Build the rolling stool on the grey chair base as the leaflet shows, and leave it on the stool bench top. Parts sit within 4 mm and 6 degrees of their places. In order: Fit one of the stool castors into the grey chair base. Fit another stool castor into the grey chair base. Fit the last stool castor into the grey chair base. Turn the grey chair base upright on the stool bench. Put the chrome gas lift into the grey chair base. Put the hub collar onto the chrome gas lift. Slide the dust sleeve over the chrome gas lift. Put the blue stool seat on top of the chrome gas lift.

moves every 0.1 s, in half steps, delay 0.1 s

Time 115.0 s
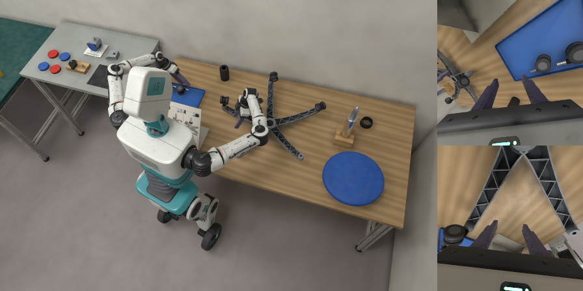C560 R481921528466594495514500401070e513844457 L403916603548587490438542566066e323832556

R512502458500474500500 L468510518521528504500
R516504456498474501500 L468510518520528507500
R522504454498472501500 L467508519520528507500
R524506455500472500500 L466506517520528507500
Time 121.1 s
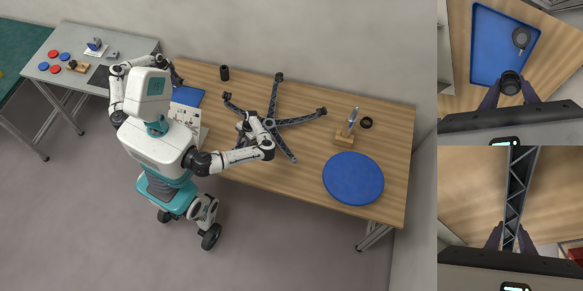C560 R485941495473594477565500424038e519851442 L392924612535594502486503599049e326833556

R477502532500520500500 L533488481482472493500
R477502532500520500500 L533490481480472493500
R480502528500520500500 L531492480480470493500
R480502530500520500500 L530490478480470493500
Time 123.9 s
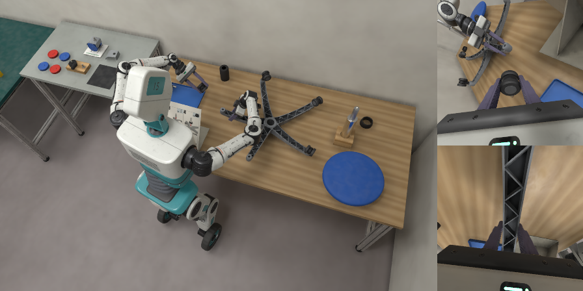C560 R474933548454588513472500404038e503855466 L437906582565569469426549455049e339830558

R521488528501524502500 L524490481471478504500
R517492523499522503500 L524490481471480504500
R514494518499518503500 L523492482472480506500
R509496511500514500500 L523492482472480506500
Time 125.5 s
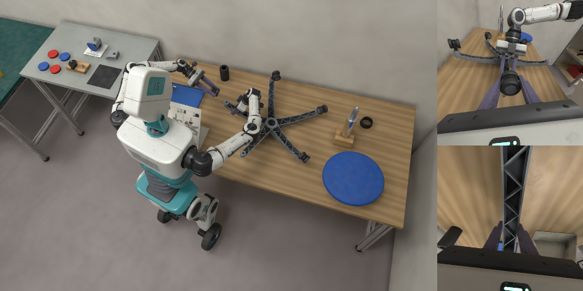C560 R478930557454586523456501410039e502855468 L456899567576548457470468410049e348832558

L518492486468486507500
L520490485469486509500
L520492485469486509500
L519492483469486509500
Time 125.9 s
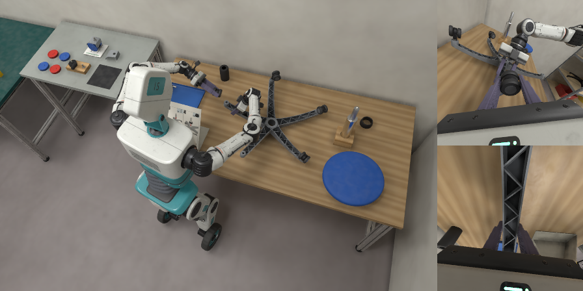C560 R478930557455586523456501410039e502855468 L460898564578543455483445418049e351833558

L518492486469486509500
L517492488469486509500
L517492488469488509500
L515494489473490507500
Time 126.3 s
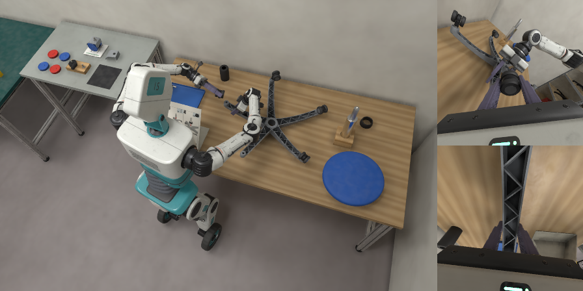C560 R478930557454586523456501410039e502855468 L465896560580537453497424435049e354834558

L509496492483492505500
L505498496490496502500
hold
hold
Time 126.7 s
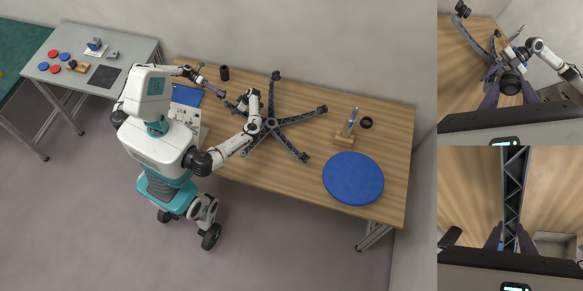C560 R478930557454586523456501410039e502855468 L467895559581534453503416445049e355835558

hold
L502500499
L504500498
L512502497496500502500
L519502494
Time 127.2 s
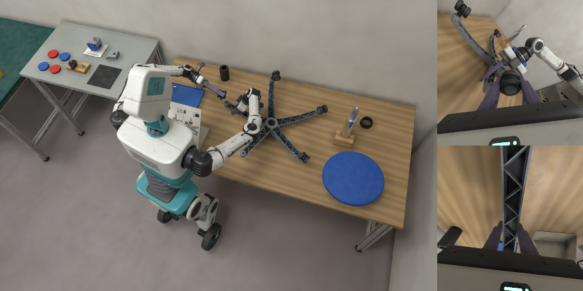C560 R478930557455586523456501410039e502855468 L467895558581534453502416445049e355835558

L525504492496498502500
L525506493496498502500
L522510495496500502500
L518512497
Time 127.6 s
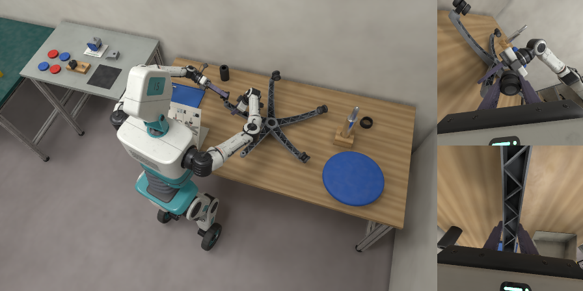C560 R478930557455586523456501410039e502855468 L472897557581533452504415448049e360836557

L510510498
L504504500
hold
hold
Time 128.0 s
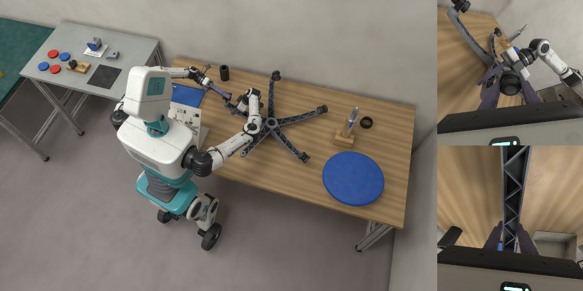C560 R478930557455586523456501410039e502855468 L475899557581533451504414449049e363839556

L499500498
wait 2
L500502500
L500504500
L499506498
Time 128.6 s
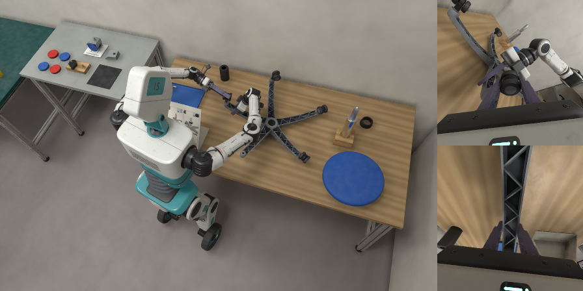C560 R478930557455586523456501410039e502855468 L475899557581533452504414449049e363839556

L498508501
L498508501
R502500499498506501500 L498510501
L499508503502500499500
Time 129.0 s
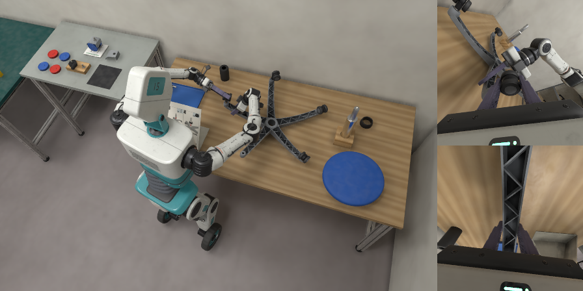C560 R478930557455586523456501410039e502855468 L474900557581533452504414449049e363840556

R504496498 L501508506506500499500
L501508506508502499500
L501508506508502499500
L501508506510502498500
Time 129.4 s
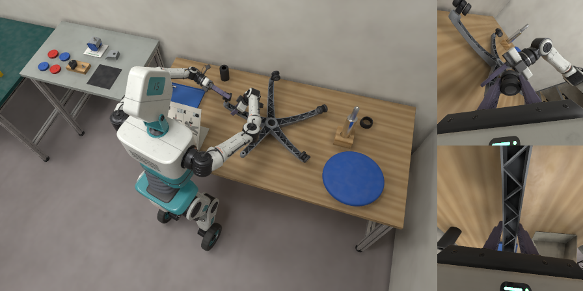C560 R478930557455586522457501410039e502855468 L474901559581534453503417445049e364841556

L501508506513502499500
L500510504513502499500
L500510504513502499500
L501506506512502497500
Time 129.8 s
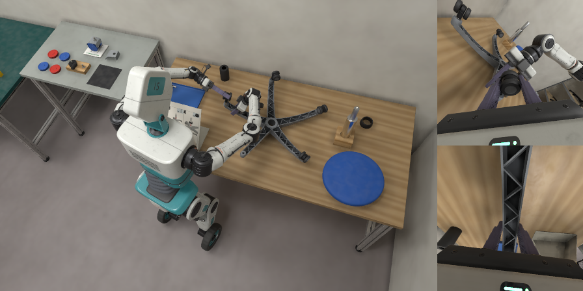C560 R478930557454586523456500410039e502855468 L475903560581537455501422437049e364841556

L499506507514504496500
L501506506515504496500
L502506504518502497500
L499506503518502497500
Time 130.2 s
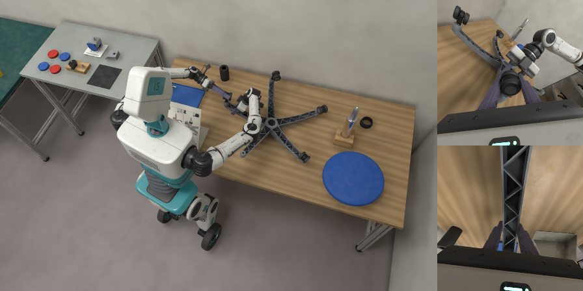C560 R478930557454586523456500410039e502855468 L475904562581539457497429430049e364841556

L499506503515502496500
L501504502512502497500
L499504503508502499500
L500502504506500499500
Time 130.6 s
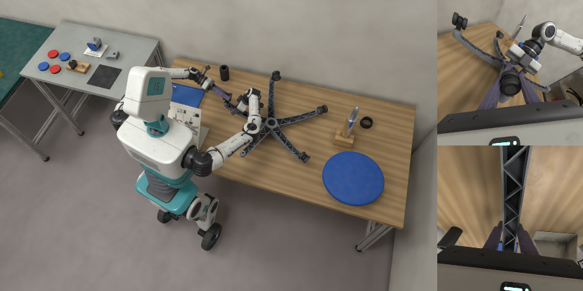C560 R478930557454586523456500410039e502855468 L475905562581542459494436423049e363840556

hold
hold
L499498503
L501494502498498501500
L502486499496498502500
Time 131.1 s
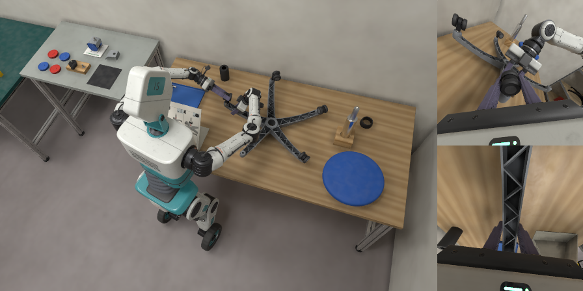C560 R478930557454586523456500410039e502855469 L475905562581542460494437422049e363839556

L500480496494498501500
L501480493490498502500
L501480493488498503500
L502484490484498503500
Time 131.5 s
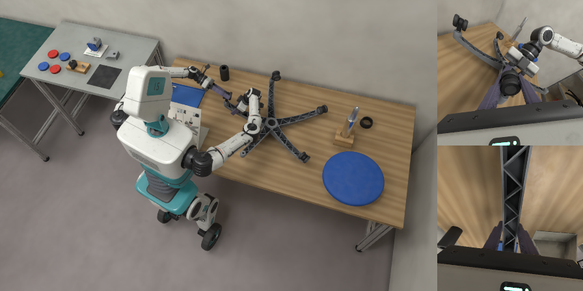C560 R478930557454586523456501410039e502855468 L475902561581541459496434425049e362837556

L499490487477498503500
L499494487476496504500
L499494487476496504500
L497496488476496506500
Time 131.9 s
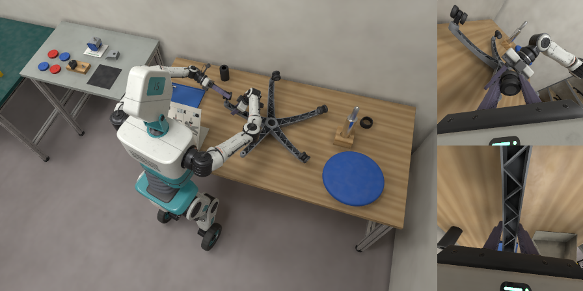C560 R478930557454586523456500410039e502855468 L475899559581537455500423436049e363838556

L498498490478496505500e508502499
L498502494
L499502498496500500500
L500502500498500501500
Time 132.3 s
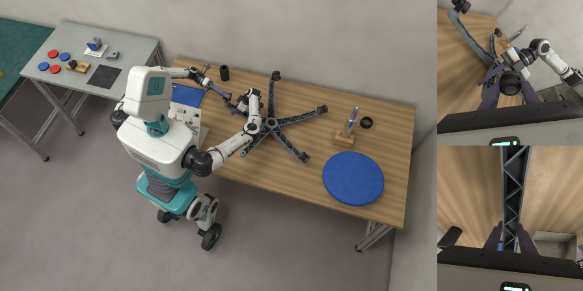C560 R478930557454586523456500410039e502855468 L474899557581533452504414448049e364839556

hold
hold
L499500498
L500502500
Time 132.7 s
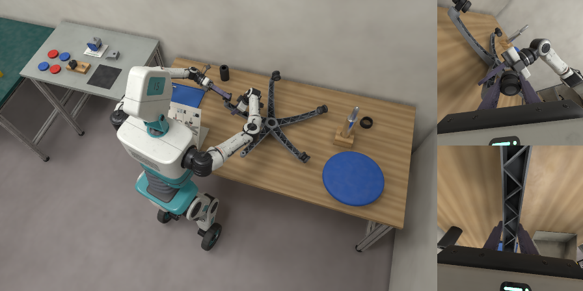C560 R478930557454586523456500410039e502855468 L475900557581533452504414449049e364839556

L499504503
L500506500
L499506498
hold
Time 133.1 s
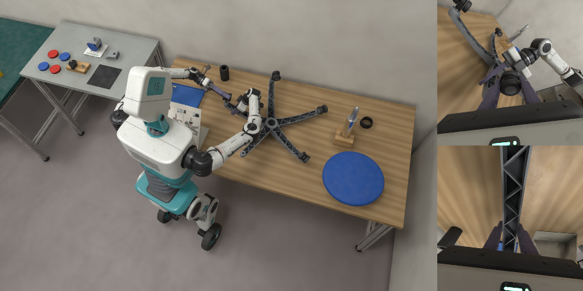C560 R478930557454586523456500410039e502855468 L474900557581533452504414449049e364840556

L498502501
hold
hold
hold
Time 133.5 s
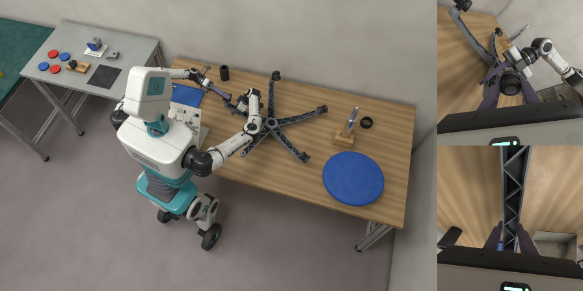C560 R478930557454586523456500410039e502855468 L474901557581533452504414449049e364840556

L500500500
L499502503503500501500
L500502504506502499500
L499502509506502499500
L499502509508500499500
L499504507510502498500
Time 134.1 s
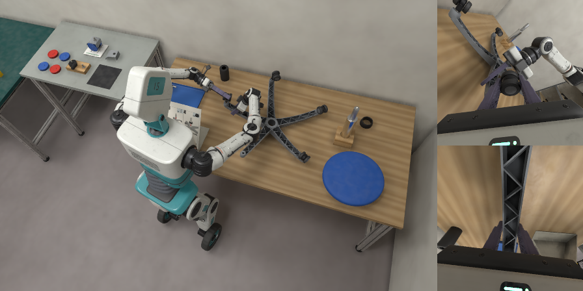C560 R478930557454586523456500410039e502855468 L475902558581534452503416446049e365840555

L499504509512502497500
L499506509512502497500
L501504508512502497500
L501506508513502499500
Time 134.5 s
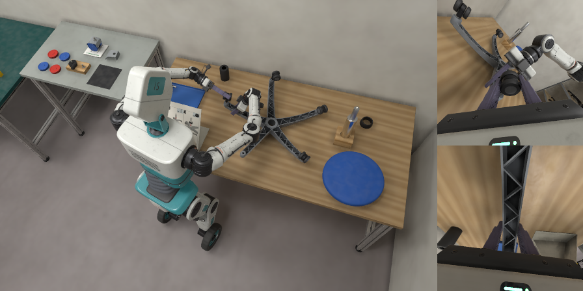C560 R478930557454586523456500410039e502855468 L475903560581536454500421439049e365841555

L501504506514502498500
L500504504514502496500
L500504504514502496500
L500506504514502498500
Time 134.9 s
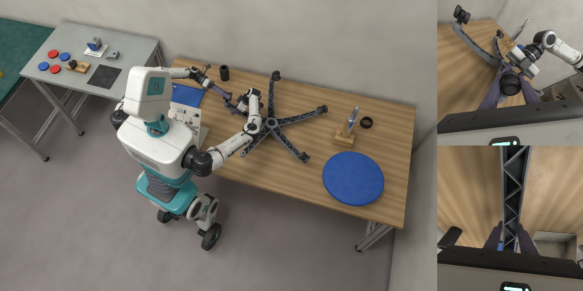C560 R478930557454586523456500410039e502855468 L475904562581539456498427432049e365840556

L499506503514504498500
L498506501514504496500
L498504501512502497500
L498502501508500499500
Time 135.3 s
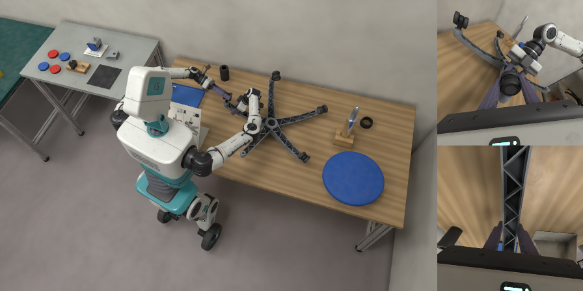C560 R478930557454586523456500410039e502855468 L475905562581542459495435424049e364840556

hold
hold
hold
hold
L499502498
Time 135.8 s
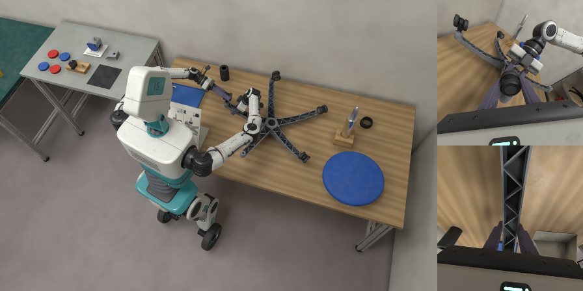C560 R478930557454586523456500410039e502855468 L475906563581542460494438422049e363839556

L498506501
L498508501
L497508499
L497512499
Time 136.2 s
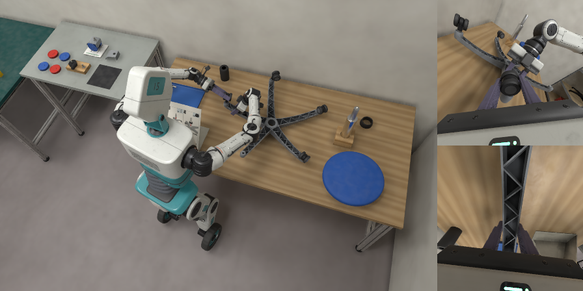C560 R478930557455586522456500410039e502855468 L475907563581542460494438422049e363840556

L497514499
L497516497
L497518497
L496520500
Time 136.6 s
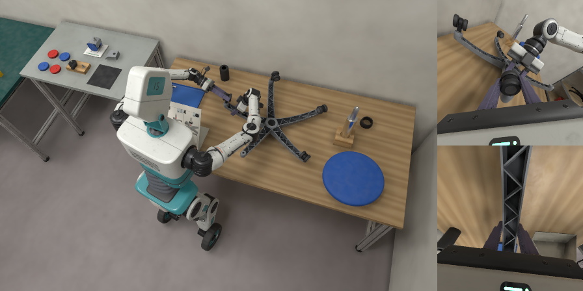C560 R478931556455587521457499410039e501855469 L474908563582541460493437422049e363842556

L496518500
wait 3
L497512499
L497508499
L499502498
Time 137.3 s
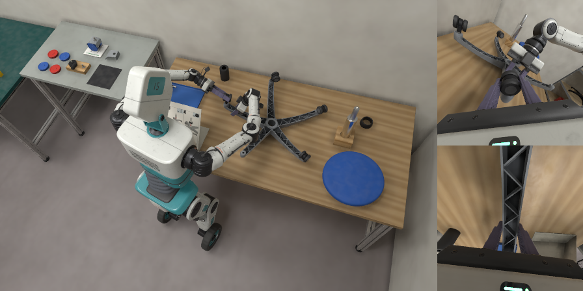C560 R478931556455587521456499410039e501855469 L474909563582541459493437422049e363843556

L500498500
L498494501
L498492501
L498490501
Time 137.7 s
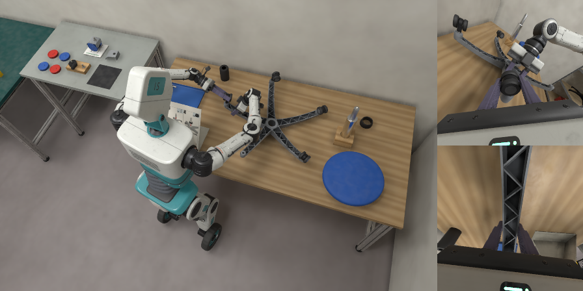C560 R478930556454586522456500410039e502855468 L475907563581542459493438422049e364841556

L500490500
hold
hold
L498494501
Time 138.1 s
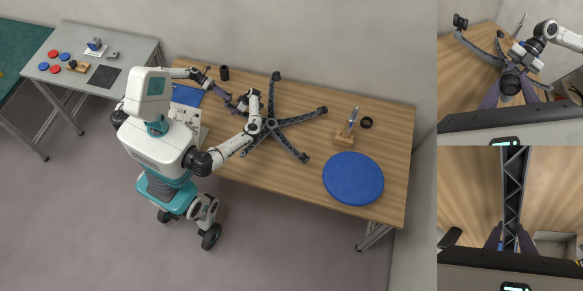C560 R478929556454586523455500410039e503855468 L475906562581543459494438422049e364840556

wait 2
L496496502499498498517
L496498502
L496500502
L496502502
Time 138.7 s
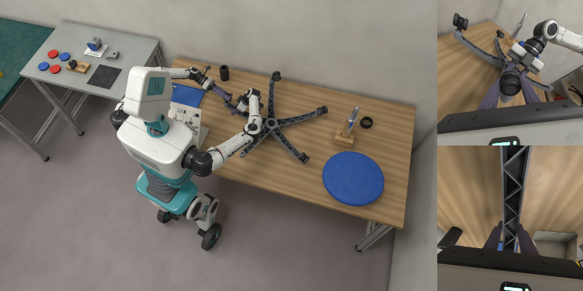C560 R478930556455586523455500411039e503855468 L475906562581543459493438422049e364840556

L496504502
L500504500
hold
hold
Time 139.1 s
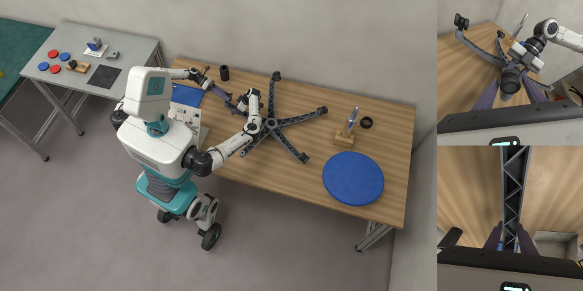C560 R478930557455586523455500411039e502855468 L474907563581542460494438422066e363841556

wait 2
L496498500
L490496502
L474494505
L459490507
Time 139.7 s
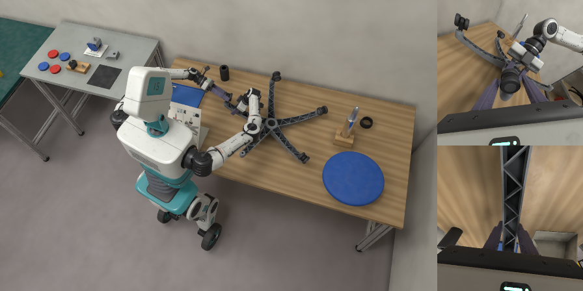C560 R478930557455586523455500411039e502855468 L474907563581542460494438422066e362840556

L454486509
L453486512502500499500
L455490513506504499500
L461494515512506497500
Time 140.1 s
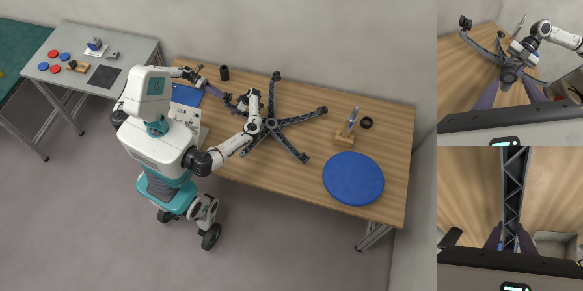C560 R478930557454586523455500411039e502855468 L464904565582542460494438422066e353837558

R502502499 L470498515522510495500
R500506500499504498500 L474502520529514492500
R498514501498504494500 L476504521531516491500
R496520502494504492500 L477504523532514493500
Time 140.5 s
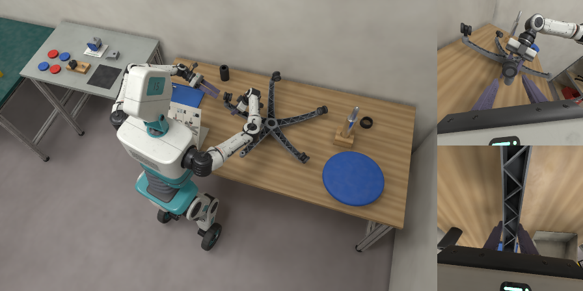C560 R478930557455586523455500411039e502855468 L456904569580545461486451414066e347835558

R496524502494504492500 L476502521532514493500
R497526503493504490500 L476502521532514493500e489492500
R497528503495504489500 L475504524532516493500
R496528502495504489500 L475504524532516493500
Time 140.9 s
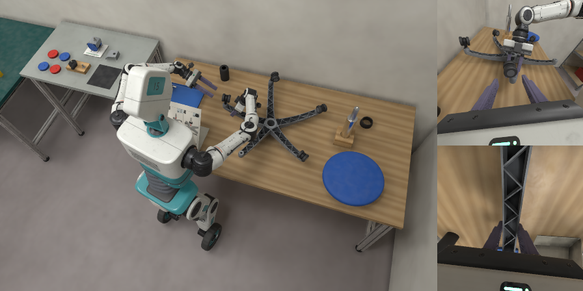C560 R477936558462591519455500411039e497855472 L451904575579550464472478407066e344834559

R496528500494502492500 L476504521531516496500
R497522499493502494500 L476500521531516496500
R497514499 L475502522530516494500
R499508498497502499500 L474504520528516494500
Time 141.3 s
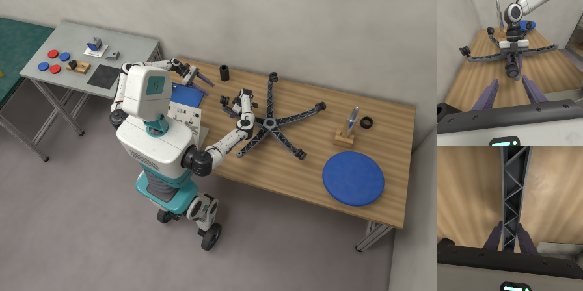C560 R476941558468593517455501411039e494856475 L446905579577554467461499408066e341834559

L482504514518510497500
L495500504506504499500
hold
hold
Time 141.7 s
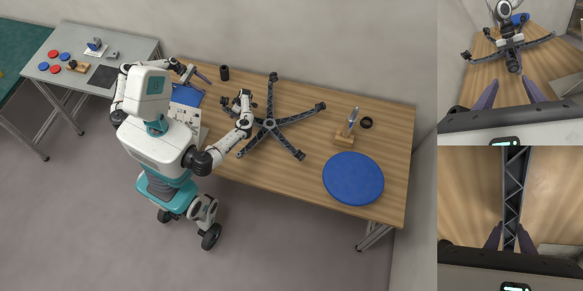C560 R476942558469594516455501410039e493856475 L442905582576557468454513412066e339834558

R499502498498504501531 L489504509513506499500
L476506519526514495500
L471504523531518496500
L471504523531520496500
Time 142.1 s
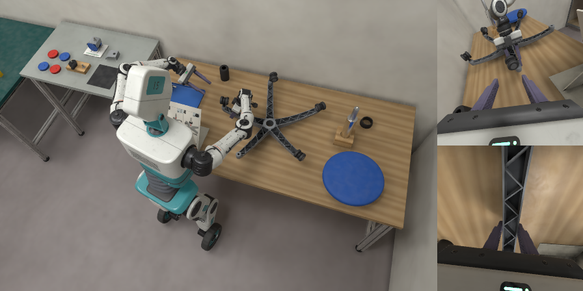C560 R476942558469594516455500411048e493856475 L440906584575558470449522417066e338834558

L471504523529520496500
L467508520530520498500
R500496500 L467506520530520498500
R502492499 L469504520530520498500
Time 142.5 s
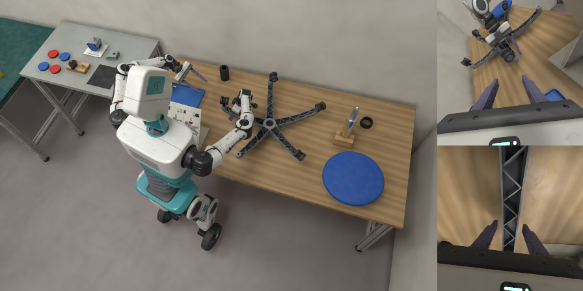C560 R476942558469594516454500411070e494856475 L433907589572563473439541433066e335834558

R507484497 L470504522530520498500
R511474495 L468506522530520498500
R513462494 L467508520528520499500
R515456494 L467508519528522499500
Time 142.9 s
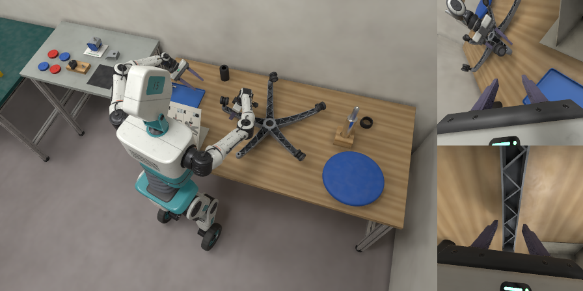C560 R477938557469594516454500411070e496854474 L426908594570568477431556455066e332833558

R516452491 L465508519528522499500
R515452489498498501500 L465508519526522500500
R512458486500494500500 L465508519527522502500
R507468480500490500500 L463508520527522502500
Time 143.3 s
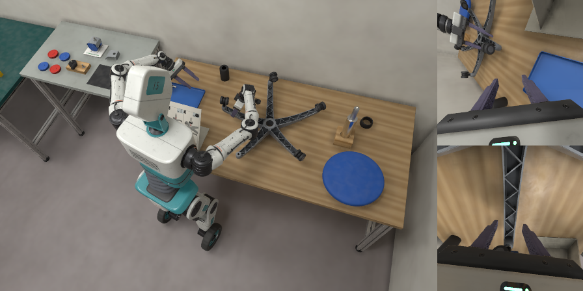C560 R481927555469594516455500411070e502848470 L418909598566572480425564483066e328833557

R503478471498484501500 L464508522527524502500
R500486465498478501500 L464510522527524502500
R499494461500474500500e518490481 L463508520527524502500
R499496461500472500500 L462506518525524502500
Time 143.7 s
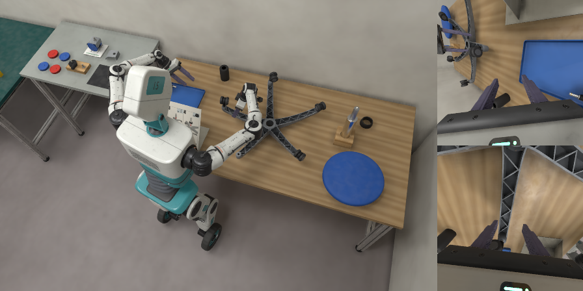C560 R482923549468594512465500406070e505847467 L411911602562576484424564507066e326834556

R498496460498472501500 L462506518525524502500
R498496460498474501500 L459510520526526504500e490494498
R498496460500474500500 L458508518524526505500
R497498458500472500500 L460506519524524505500
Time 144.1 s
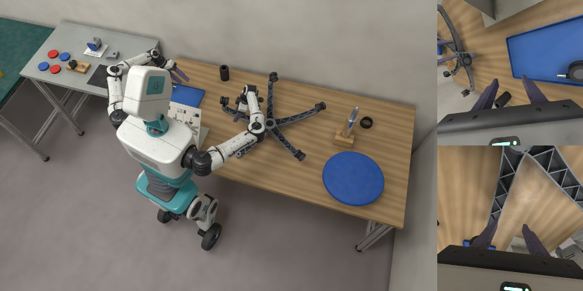C560 R481922540466594505485500401070e509845463 L402913606558580488426558534066e323833556

R497498458498472501500 L460510519524526505500
R498496460498472501500 L460510517524528505500
R501496461500474500500 L457510516522528506500
R504498459500474500500 L456510514522526506500
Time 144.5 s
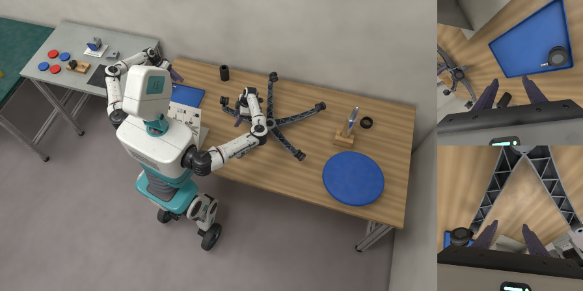C560 R481921531466594498507500400070e511845459 L393915610553584492434547559066e320833555

R510500457498472501500 L457510516522526506500
R512504458498472501500 L457510516520528507500
R519506459498474501500 L455510517520528507500
R523506457498474501500 L454510515521528508500
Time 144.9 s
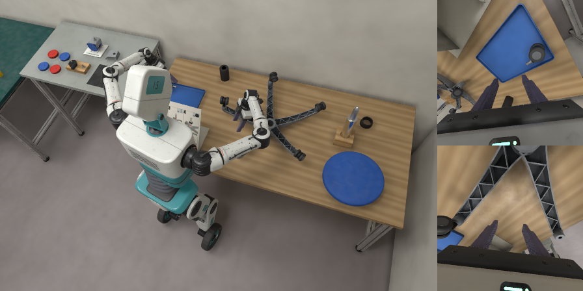C560 R483921521467594490530500405070e515845453 L382917614547588496449531580066e317834554

R523504457500474500500 L452512514519528509500
R520504456500474500500 L452512514519530509500
R523504457500474500500e511492480 L451512512517530510500
R526504459500472500500 L453510512517528510500
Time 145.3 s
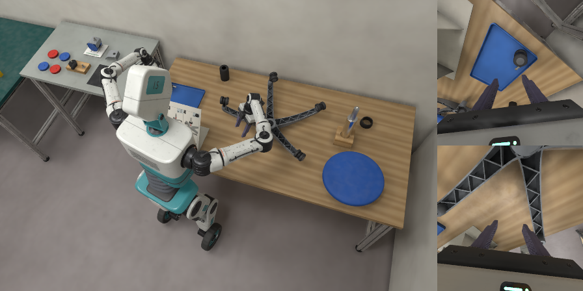C560 R488922511469594483548500412070e517844448 L371920617541591499468515593066e314835553

R524502459500472500500 L455508513517528508500
R522504456498474501500 L460512513515528509500
R524504455498474501500 L474526511511520506500
R523506457499474498500 L494540507506510504500
